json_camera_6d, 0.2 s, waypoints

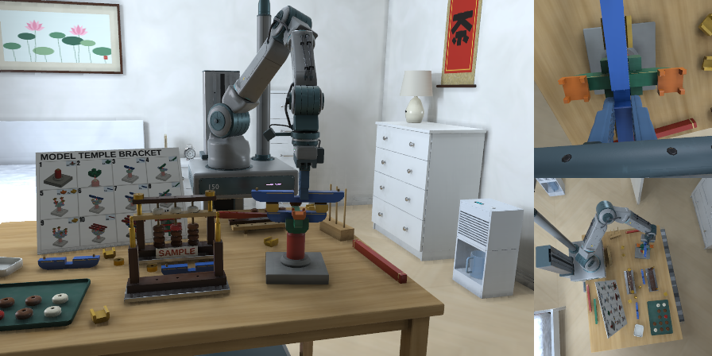R 90 38 1080, -1 98 20, 0 -20 98, 18. Base. Camera 1217, 1 -98 -20
{"arm": {"position": [0.090, 0.038, 1.080], "rotation": [-1.000, -0.009, -0.007, -0.005, -0.205, 0.979], "gripper": 0.018}, "base": [0.000, 0.000, 0.000]}

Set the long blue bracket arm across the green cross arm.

{"arm": {"position": [0.089, 0.041, 1.081], "rotation": [-1.000, -0.009, -0.007, -0.005, -0.205, 0.979], "gripper": 0.012}, "base": [0.000, 0.000, 0.000]}
